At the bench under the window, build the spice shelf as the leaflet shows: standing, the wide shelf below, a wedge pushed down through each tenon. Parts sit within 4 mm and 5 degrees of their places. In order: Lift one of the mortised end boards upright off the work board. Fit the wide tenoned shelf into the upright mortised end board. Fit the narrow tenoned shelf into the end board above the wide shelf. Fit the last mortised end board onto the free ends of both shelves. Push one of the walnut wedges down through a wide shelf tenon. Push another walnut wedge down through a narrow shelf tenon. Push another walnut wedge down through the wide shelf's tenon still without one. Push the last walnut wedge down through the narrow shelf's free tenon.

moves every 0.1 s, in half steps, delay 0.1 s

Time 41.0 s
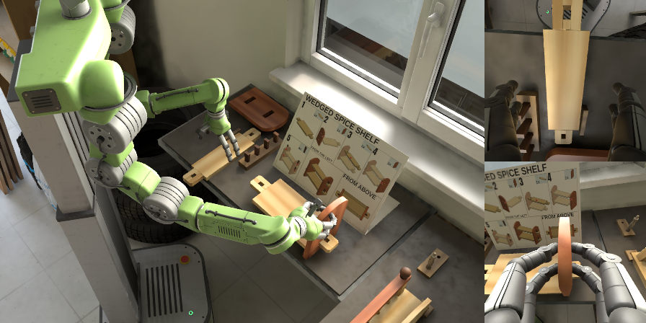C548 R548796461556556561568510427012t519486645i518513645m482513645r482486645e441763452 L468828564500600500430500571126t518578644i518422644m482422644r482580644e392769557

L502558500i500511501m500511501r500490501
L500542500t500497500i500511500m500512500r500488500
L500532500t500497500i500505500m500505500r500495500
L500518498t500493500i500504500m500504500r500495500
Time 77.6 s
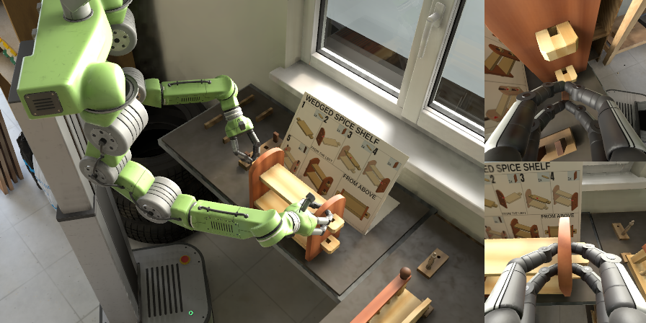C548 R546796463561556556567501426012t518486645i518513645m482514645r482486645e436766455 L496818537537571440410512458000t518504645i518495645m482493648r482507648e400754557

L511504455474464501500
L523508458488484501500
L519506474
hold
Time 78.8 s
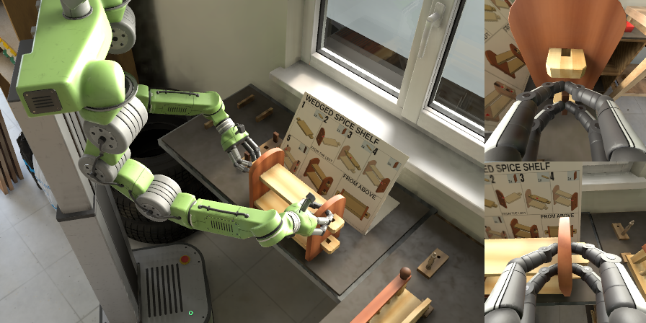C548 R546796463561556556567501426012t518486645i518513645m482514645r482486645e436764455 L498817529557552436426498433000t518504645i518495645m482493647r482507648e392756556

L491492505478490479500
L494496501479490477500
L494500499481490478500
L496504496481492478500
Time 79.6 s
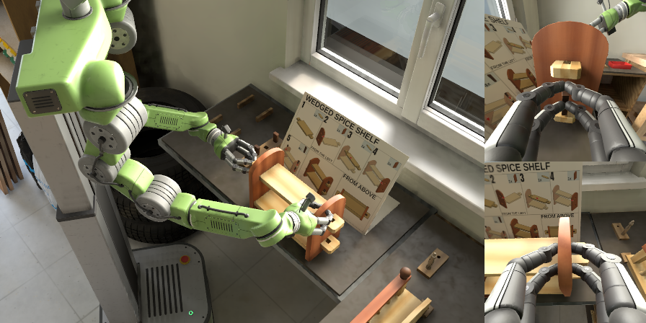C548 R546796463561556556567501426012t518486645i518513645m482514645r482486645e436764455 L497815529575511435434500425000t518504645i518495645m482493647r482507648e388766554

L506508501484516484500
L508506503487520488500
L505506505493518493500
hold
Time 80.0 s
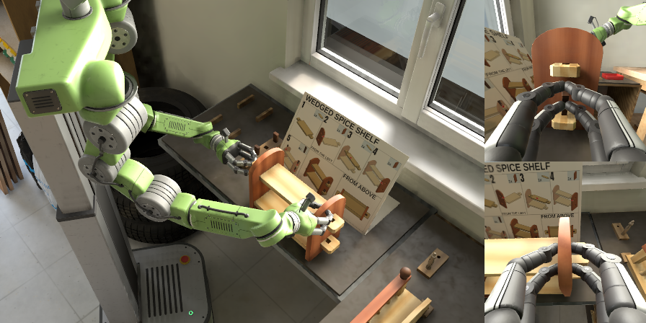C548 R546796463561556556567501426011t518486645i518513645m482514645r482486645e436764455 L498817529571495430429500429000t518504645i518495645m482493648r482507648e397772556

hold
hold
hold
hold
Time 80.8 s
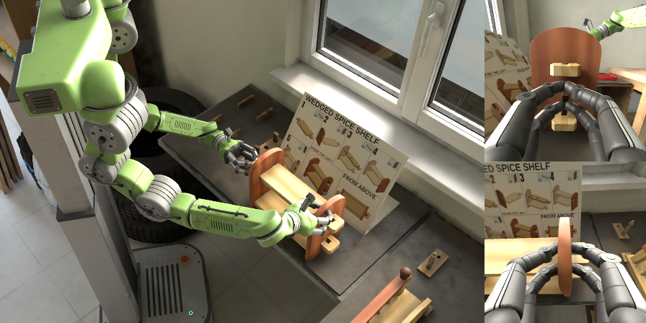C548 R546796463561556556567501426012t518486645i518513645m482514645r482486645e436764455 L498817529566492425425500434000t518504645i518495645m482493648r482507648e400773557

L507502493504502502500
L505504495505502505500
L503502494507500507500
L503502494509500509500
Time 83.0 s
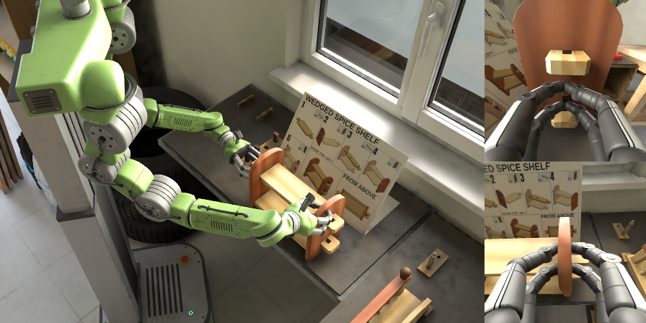C548 R546796463561556556567501426012t518486645i518513645m482514645r482486645e436764455 L503821524564521426424499435000t518504645i518495645m482493648r482507648e398768557

R500498500
L500496498
Rt501523488i499467480m499466480r499534479 L498498500
hold
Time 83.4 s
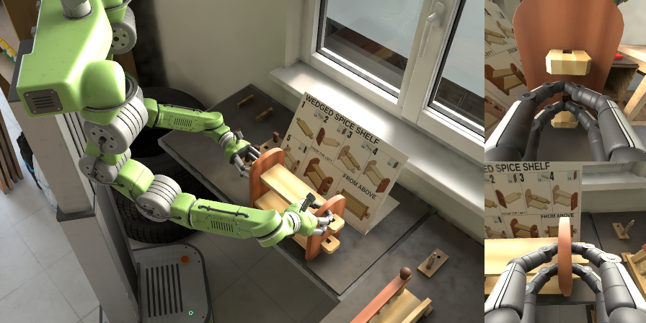C548 R546796463561556556567501426011t518486645i518513645m482514645r482486645e436764455 L503821524564521426424499435000t518504645i518495645m482493648r482507648e398768557

hold
hold
L498498500502500500500
L496496500502500502500
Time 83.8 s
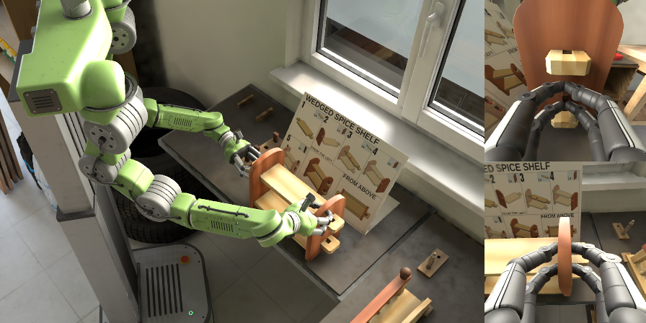C548 R546796463561556556567501426012t519486645i518513645m482514645r482486645e436764455 L503821524564521426424499434000t518504645i518495645m482493648r482507648e398768557

L496496500502500502500
L496498502502500502500
L498502502
L498506500
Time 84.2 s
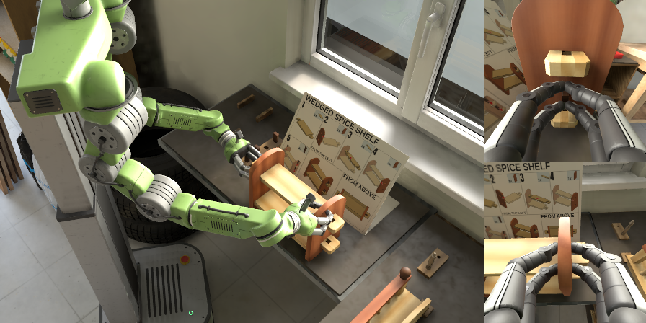C548 R546796463561556556567501426012t519486645i518513645m482514645r482486645e436764455 L503820524563523426424499435000t518504645i518495645m482493648r482507648e397768557

L498508500
L498510502
L498510502498500498500
L498510500
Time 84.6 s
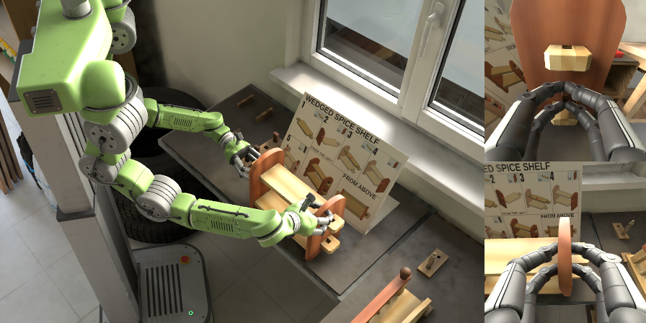C548 R546796463561556556567501426012t519486645i518513645m482514645r482486645e436764455 L503823524563523426424499435000t518504645i518495645m482493648r482507648e398768557

L496510500
L496510500
L496510502
L498508502
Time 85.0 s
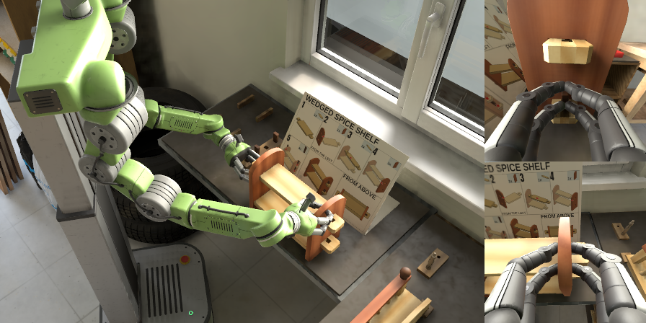C548 R546796463561556556567501426012t519486645i518513645m482514645r482486645e436764455 L503824524564522426424499435000t518504645i518495645m482493648r482507648e399769557

L498506502
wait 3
Lt500481488i500530480m500535476r500464475
L496500504t500494495i500514491m500518488r500481487
Lt500510500i500494499m500496497r500504496
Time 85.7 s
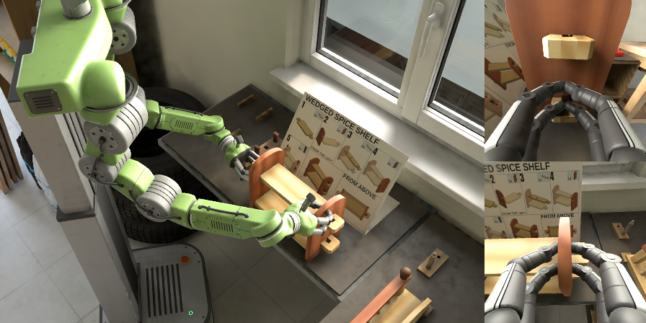C548 R546796463561556556567501426012t519486645i518513645m482514645r482486645e436764455 L503826524564522426424499435000t518504645i518495645m482493648r482507648e400770557

L495496507500502498500t500515501i500486501m500487499r500512498
L499486526507510493500t500513502m500485500r500514500
L504474549516520486500m500488502r500511502
L514470566527536475500i500495501m500496501
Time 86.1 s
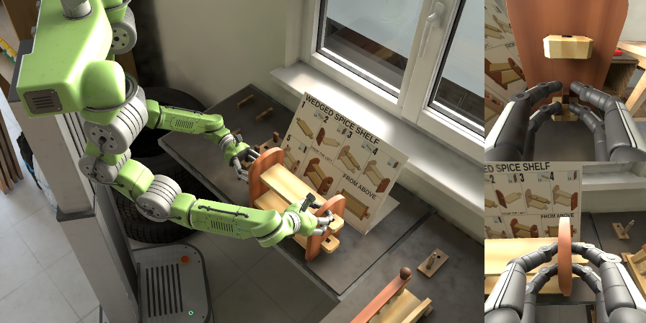C548 R546796463561556556567501426012t519486645i518513645m482514645r482486645e436764455 L503825526562522425423501437016t518517646i518485645m482484646r482515646e400770558

L521472575536550466500r500501500
L525476575543556461500
L524478573543558457500
L520480567544558455500
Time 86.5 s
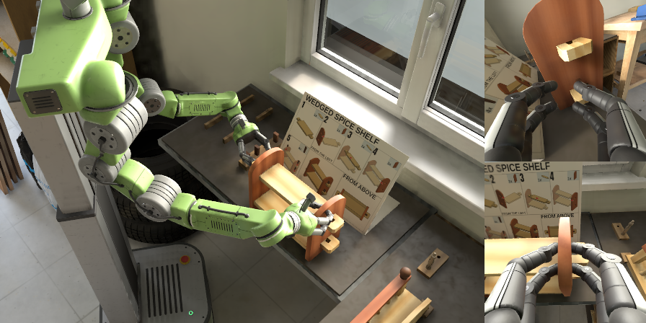C548 R546796463561556556567501426012t519486645i518513645m482514645r482486645e436764455 L506820540542530415411532467023t518520647i518481646m482480647r482520646e415769564

L519482563544558455500
L517484556544558455500
L518486550542558455500
L515492544542558455500
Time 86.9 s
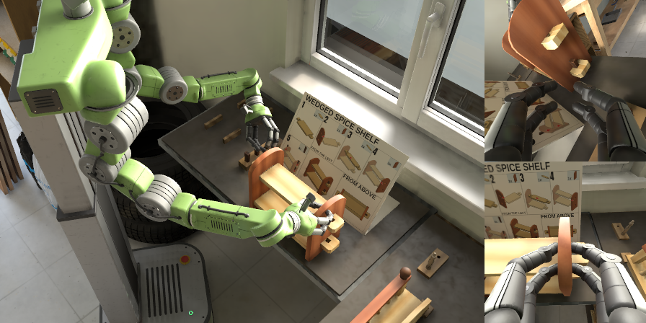C548 R546796463561556556567501426012t519486645i518513645m482514645r482486645e435764455 L509817554519547414424563518023t518520647i518480646m482480647r482520646e432764574

L514494538542558455500
L512496534541560457500
L513498530539560458500
L513500526539560462500
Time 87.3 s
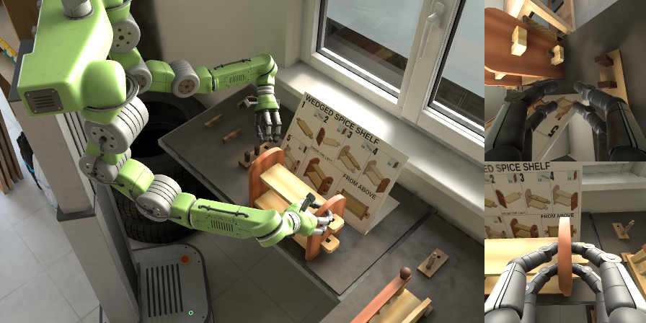C548 R546796463561556556567501426012t519486645i518513645m482514645r482486645e435764455 L512817562503568427465569563023t518520647i518480646m482480647r482520646e441761576

L513502524539560462500
L513502524538562464500
L513502526540562465500
L517498528540562465500
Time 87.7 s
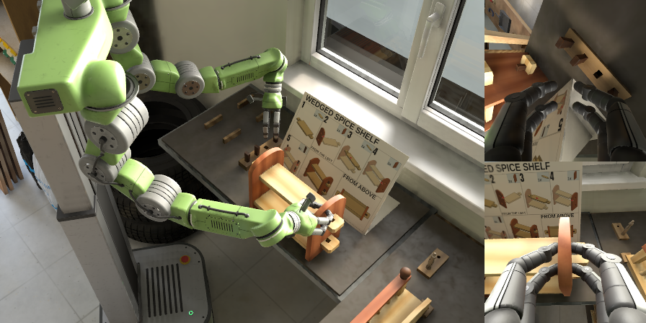C548 R546796463561556556567501426012t519486645i518513645m482514645r482486645e435764455 L514818568496584446509554583023t518520647i518480646m482480647r482520646e445761574

L519498528542560467500
L521498531542556467500
L520504533540550468500
L516528520527534479500
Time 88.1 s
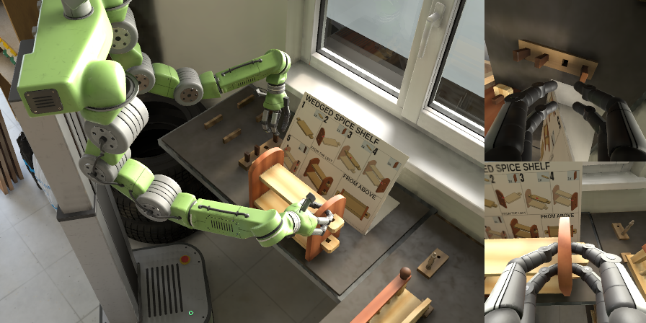C548 R546796463561556556567501426012t519486645i518513645m482514645r482486645e435764455 L520818576502598478561516577023t518520647i518480646m482480647r482520646e444765569

L511552505513516489500
L506556499
L502544498502500498500
L498526498
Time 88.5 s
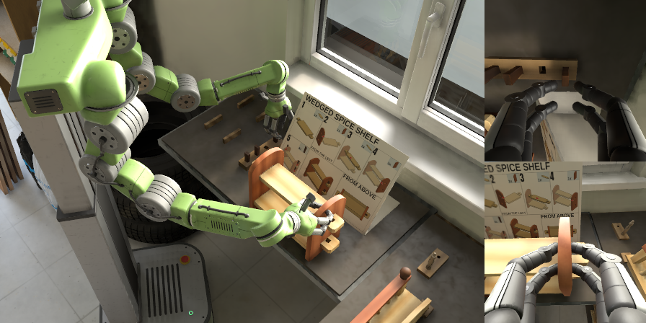C548 R546796463561556556567501426012t519486645i518513645m482514645r482486645e435764455 L523826578509599490574500567023t518520647i518480646m482480647r482520646e442769567

hold
hold
hold
L498504500498498498500t500497500i500502500m500503500r500498500
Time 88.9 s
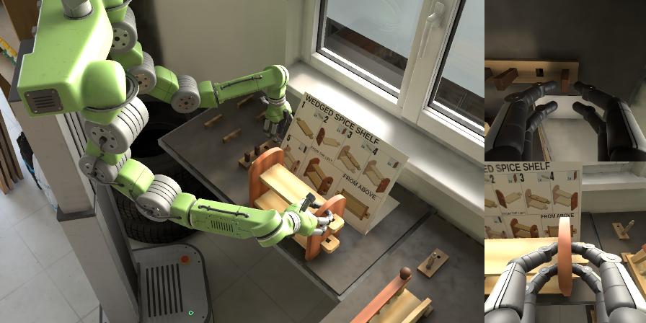C548 R546796463561556556567501426012t519486645i518513645m482514645r482486645e435764455 L523830578509599490574500567023t518520647i518480646m482480647r482520646e442770567

L498508500t500495500i500504500m500506500r500496500
Li500504500
L498500500t500495500i500504500m500506499r500496500
Lt500495500i500504500m500506499r500496500
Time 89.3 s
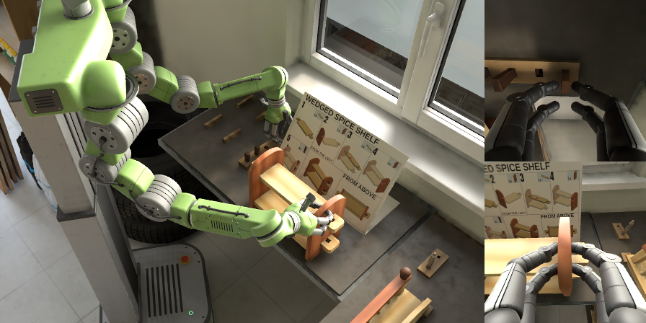C548 R546796463561556556567501426012t519486645i518513645m482514645r482486645e435764455 L523831578510599490573500568017t518516647i518483646m482485647r482517646e441770567

Lt500495500i500504500m500505500r500496500
Lt500495500i500504500m500504500r500496500
Lt501500500i500499500m500504500r500496500
Lt500501500m500505500r500496500
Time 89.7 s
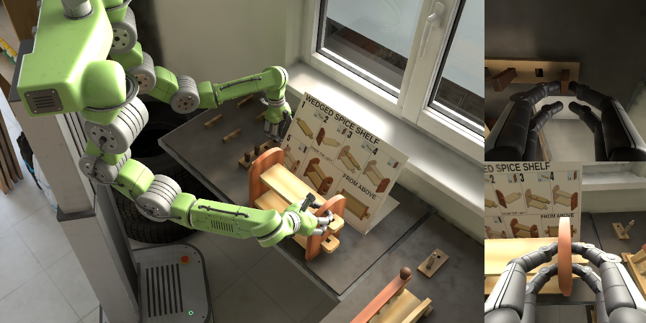C548 R546796463561556556567501426012t519486645i518513645m482514645r482486645e435764455 L523831578510599490573500568010t518511647i518486647m482490647r482513646e441770567

Li500500499m500505500r500496500
L498492502r500496500
L498486502r500495500
L498482500r500495500
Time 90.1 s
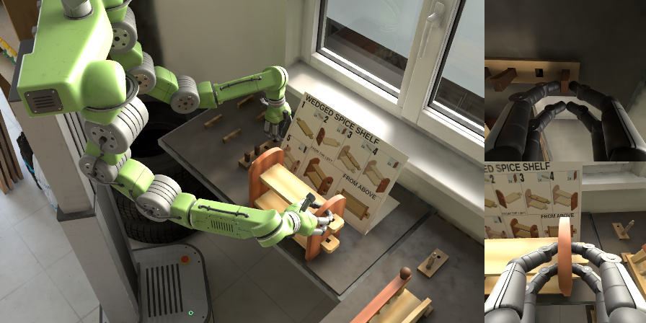C548 R546796463561556556567501426012t519486645i518513645m482514645r482486645e435764455 L523831578510599490573500568011t518512647i518485646m482495647r482509647e441770567

L496484500t500489496i500514495m500515493r500486494
L494490503507500507500t500479490i500527487m500528483r500474484
L491496507516500516500t500473484i500536478m500537473r500465474
L491500507522500521500
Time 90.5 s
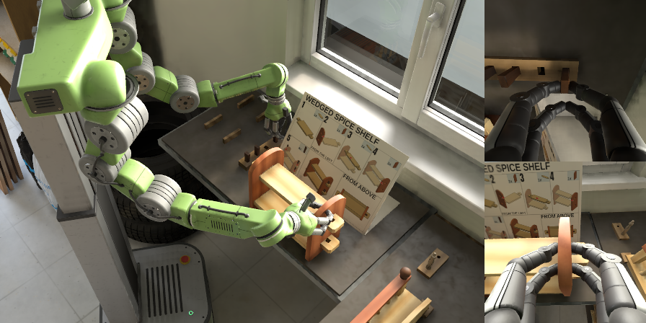C548 R546796463561556556567501426012t519486645i518513645m482514645r482486645e435764455 L523828578508599492573500568007t518510647i518487646m482496647r482506647e442769567

L493500509522500519500i500536478m500536474
L493500507513500512500t500475486r500466476
L493498505
L494492503
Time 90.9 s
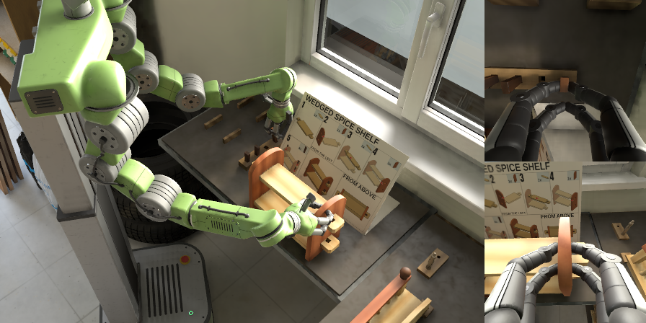C548 R546796463561556556567501426012t519486645i518513645m482514645r482486645e435764455 L521828580496600504573500568005t518508645i518487646m482496646r482505646e447766565

L494482501500498500500
L494466497500488502500
L489454491496474504500
L484454480491448505500
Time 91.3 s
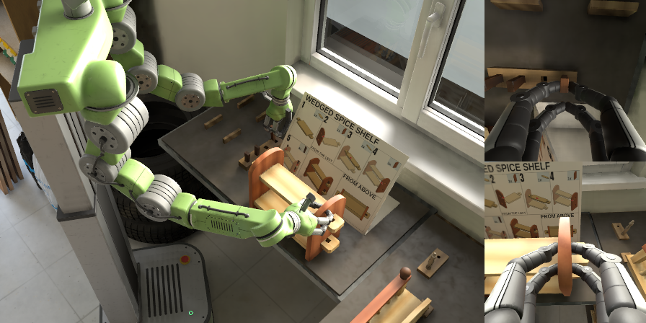C548 R546796463561556556567501426012t519486645i518513645m482514645r482486645e435764455 L520825580495600504571500571005t518509646i518487646m482496646r482505646e447766565

L477462471487426509500
L472464464487416511500
L468462460487412511500
L467458454489410511500
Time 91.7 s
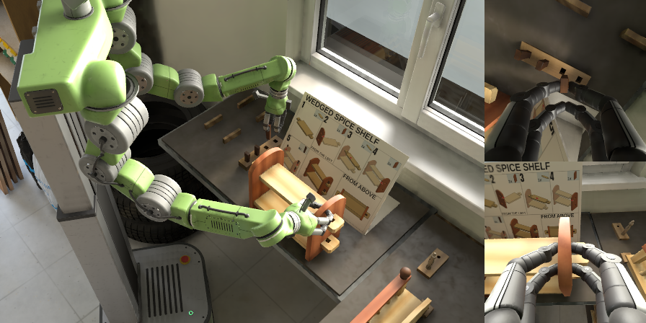C548 R546796463561556556567501426012t519486645i518513645m482514645r482486645e435764455 L516816574492599494531509595005t518509646i518487646m482496646r482505646e446761565

L465456452488410513500
L464452447488410513500
L464450445490410513500
L463450441490410513500e455480487
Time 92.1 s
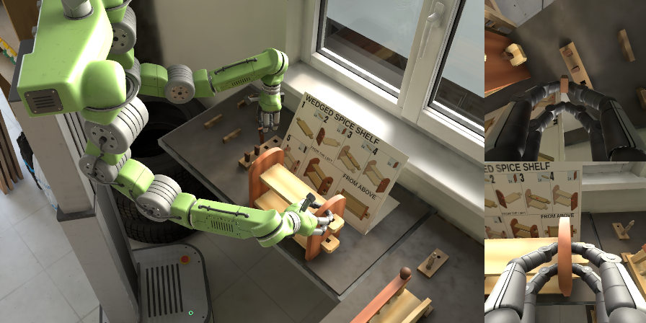C548 R546796463561556556567501426012t519486645i518513645m482514645r482486645e435764455 L510807564493598481466516593005t518509646i518487646m482496646r482505646e438756564

L463450439490410513500
L465450441490410513500
L467452442491410511500e447488488
Re502502500 L468458444489410511500e449510488
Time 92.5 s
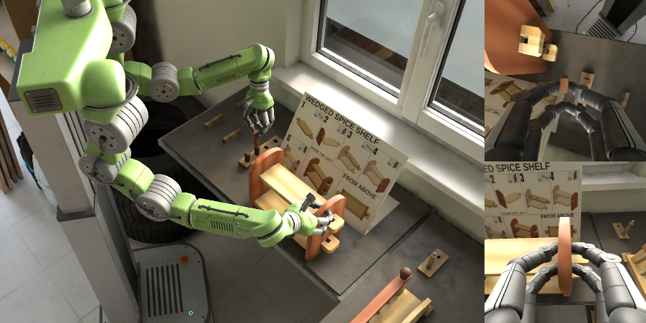C548 R546796463561556556567501426012t519486645i518513645m482514645r482486645e435763455 L504797552500597474421515559005t518509646i518487646m482496646r482505646e427751560

Re502498500 L470464446489410511500e453520490
Re500494500 L472470450487412511500e455520491
L475478455485412510500e452510494
L480490461485412510500
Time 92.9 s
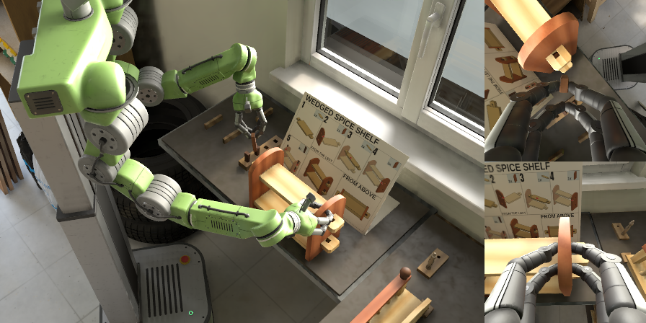C548 R546796463561556556567501426012t519486645i518513645m482514645r482486645e435763455 L497788539513595471401510489005t518509646i518487646m482496646r482505646e416754558

L488498466489418509500
L500506468499442512500
L512510469507468513500
L512506481507488509500
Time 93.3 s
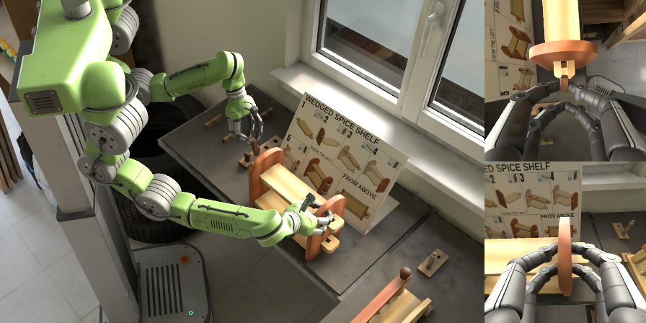C548 R546796463561556556567501426012t519486645i518513645m482514645r482486645e436763455 L495787533522594474420502440005t518509646i518487646m482496646r482505646e410754557

Re500508500 Lt501476486i499536477e515518496
Le504522498
L496498502498500498500
hold
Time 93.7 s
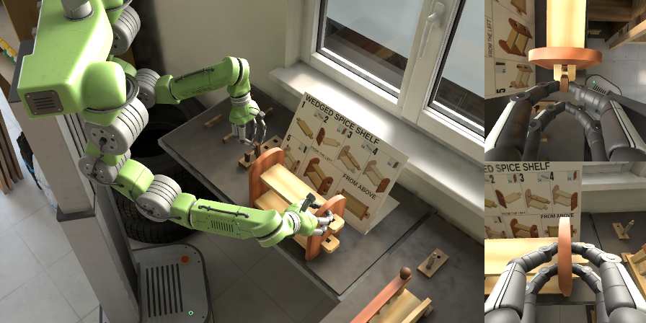C548 R546796463561556556567501426012t519486645i518513645m482514645r482486645e435764455 L497789529519596479426500433005t518509646i518487646m482496646r482505646e414754556

hold
L498500500
L500500496502500502500
L505500493504500502500
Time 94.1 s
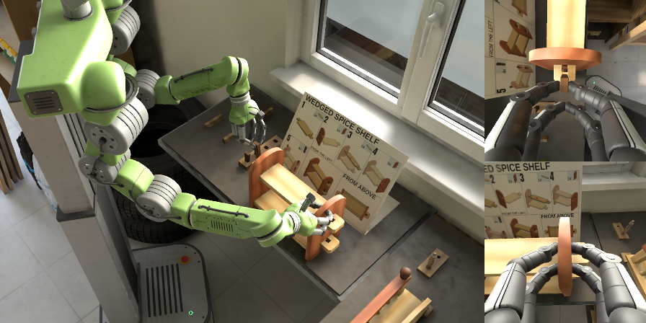C548 R546796463561556556567501426012t519486645i518513645m482514645r482486645e436764455 L497789529520596479426500433005t518509646i518487646m482496646r482505646e413755556

L505500491506500503500
L505498491506500503500
L505498493506498503500
L505498493506500503500
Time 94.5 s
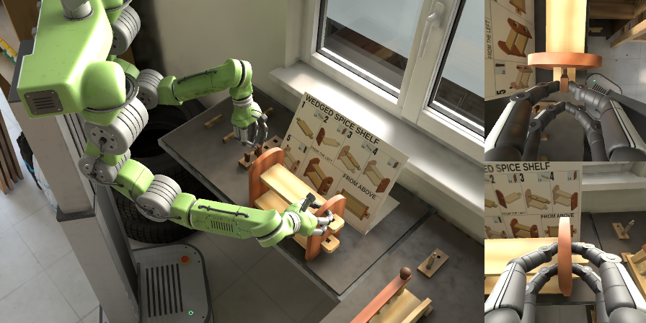C548 R546796463561556556567501426012t519486645i518513645m482514645r482486645e435764455 L499789528518597482426501433005t519509646i518487646m482496646r482505646e417754555

L505500491504500502500
L507498491504500502500
L505500493506500503500
L503500492504500502500
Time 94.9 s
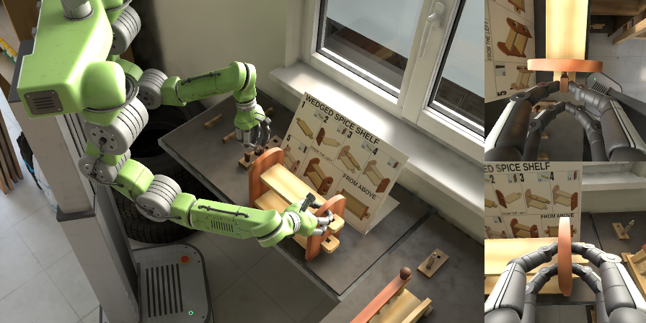C548 R546796463561556556567501426012t519486645i518513645m482514645r482486645e435764455 L500789526515598485426501433005t519509646i518487646m482496646r482505646e420752553

L500502496
L500504498
L500506500
L498508500
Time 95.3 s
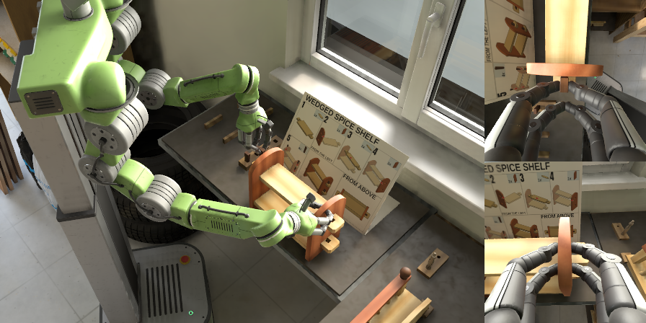C548 R546796463561556556567501426012t519486645i518513645m482514645r482486645e435764455 L501790525514598487426502433005t519509646i518487646m482496646r482505646e422752552

L498510502502500500500
L498510502504500502500
L498510500505500505500
L498508498505500505500
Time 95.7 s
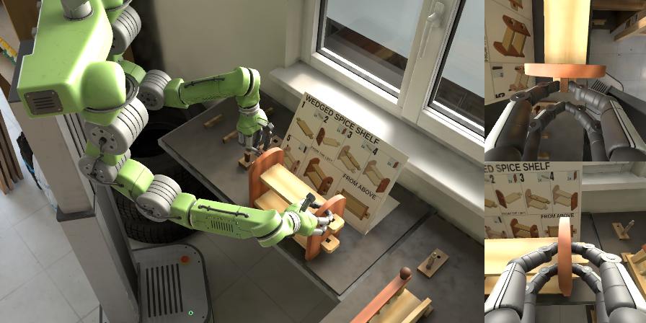C548 R546796463561556556567501426012t519486645i518513645m482514645r482486645e435764455 L502792524513599489426502433005t519509646i518487646m482496646r482505646e422752552

L500508498505500505500
L500510498
L498510500502498502500
L498512502500500500500
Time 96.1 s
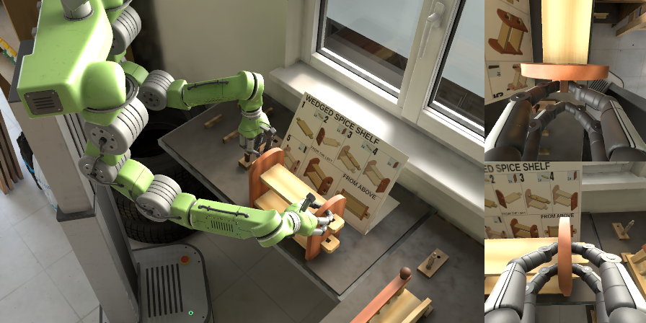C548 R546796463561556556567501426012t519486645i518513645m482514645r482486645e435764455 L502794524510599492426502433005t519509646i518487646m482496646r482505646e425752551

L498510502498500498500
L498510502496500496500
L498510502496500496500
L498512502496500496500
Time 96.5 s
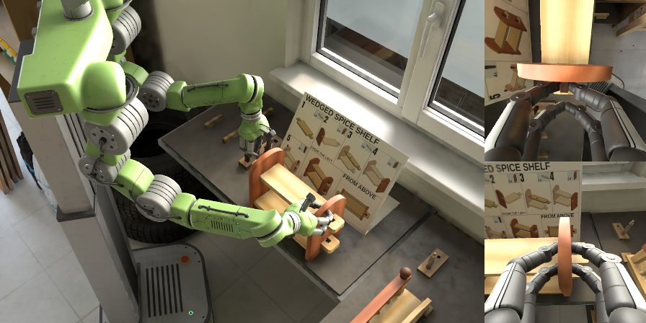C548 R546796463561556556567501426012t519486645i518513645m482514645r482486645e435764455 L502796524510599492426502433005t519509646i518487646m482496646r482505646e424753551

L498512500496500498500
L498508500
L498506500
L498506502
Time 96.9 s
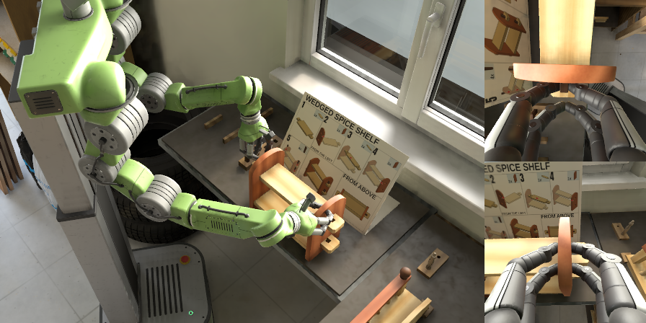C548 R546796463561556556567501426012t519486645i518513645m482514645r482486645e435764455 L502799524512599489426502433005t519509646i518487646m482496646r482505646e422755552

L498504502
L498502500
hold
Rt499522489i501467481r501535479
